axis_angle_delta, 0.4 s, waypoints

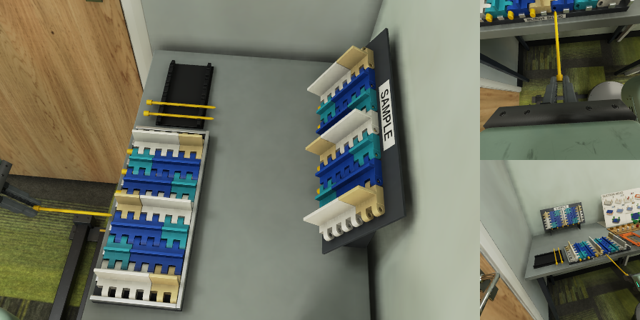R 111 400 842, 64 0 -77, 1 -100 0, 10. Base. Camera 568 16 1695, -5 53 -84, 99 10 0

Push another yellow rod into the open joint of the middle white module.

position: 10.3 0.0 0.0; gripper: 0.0
base: 0.0 0.0 0.0
